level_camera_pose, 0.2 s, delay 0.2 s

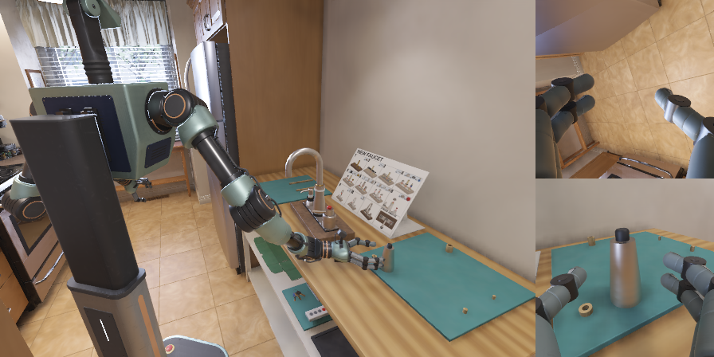R 336 567 714, 99 4 -12, -12 0 -99, 75, tips 0 -47 145, 12 45 146, -12 44 146. L -655 530 1211, 16 74 65, -11 67 -73, 60, tips 0 39 145, 12 -38 146, -12 -38 146. Base. Camera 1498, -2 37 93, 100 5 0
R584642428599504488488500401075t500500500i500500500m500500500 L336632553516574565489567427060t500500500i500500500m500500500 B500500500

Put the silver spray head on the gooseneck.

R585642428599504488488500401062t500509500i500491500m500491500 L336633553516574565489567427060
